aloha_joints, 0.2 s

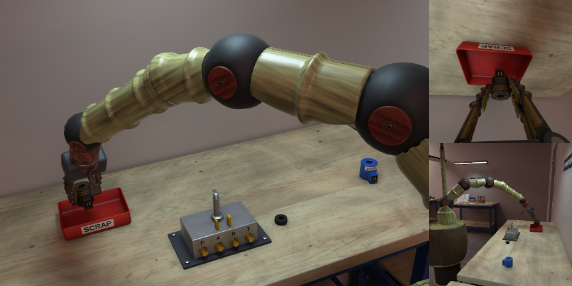R joints -15 46 29 46 -29 30 49, 926 173 91, 55 -11 -83, 21 98 1, 45. Torso joints 249. Camera -47 556 720, 68 -58 -46, -67 -74 -5
[-0.266, 0.800, 0.504, 0.811, -0.514, 0.531, 0.859, 0.34, 0.249]

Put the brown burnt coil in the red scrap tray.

[-0.258, 0.791, 0.513, 0.821, -0.517, 0.518, 0.857, 0.24, 0.249]
